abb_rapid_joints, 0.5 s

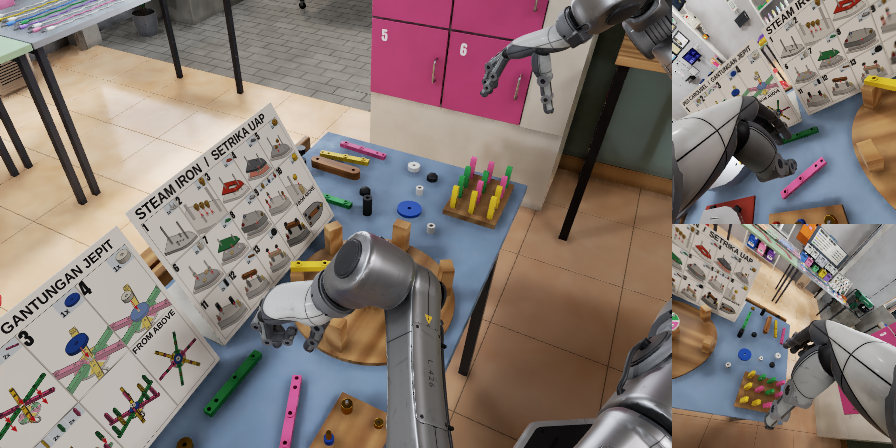R joints 99 59 -45 108 -96 107 -113, 511 -120 328, 0 0 -100, 100 0 0, 104, tips 9 -10 133, 25 112 135, 7 113 135, -11 113 131. L joints 21 88 -5 134 60 -90 74, 532 462 152, 5 2 -100, -89 -45 -5, 32, tips 15 -27 134, 26 -75 135, 7 -75 136, -11 -44 71. Torso joints 553. Base. Camera 146 769 804, 52 -55 -66, -74 -67 -2
T_ROB_R: MoveAbsJ [99.1,59.4,-44.9,107.8,-96.4,107.4,-112.9], vmax, fine, tool0;
T_ROB_R: g_MoveTo 103.7;
T_ROB_R: Set_thumb [8.8,-9.9,133.1];
T_ROB_R: Set_index [24.9,112.2,134.9];
T_ROB_R: Set_middle [6.5,112.7,135.4];
T_ROB_R: Set_ring [-11.4,113.1,131.4];
T_ROB_L: MoveAbsJ [20.5,88.2,-5.4,133.6,60.2,-90.3,73.9], vmax, fine, tool0;
T_ROB_L: g_MoveTo 31.7;
T_ROB_L: Set_thumb [14.6,-26.6,134.0];
T_ROB_L: Set_index [25.7,-74.6,135.1];
T_ROB_L: Set_middle [6.6,-74.5,135.6];
T_ROB_L: Set_ring [-10.9,-43.7,71.1];
Set_torso [552.9];
Set_base [0.0,0.0,0.0];

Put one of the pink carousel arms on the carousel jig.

T_ROB_L: MoveAbsJ [11.4,85.4,-7.9,133.8,48.9,-90.5,82.8], vmax, fine, tool0;
T_ROB_L: g_MoveTo 31.8;
T_ROB_L: Set_thumb [14.4,-26.2,133.9];
T_ROB_L: Set_index [25.7,-75.0,135.1];
T_ROB_L: Set_ring [-10.9,-43.5,71.0];
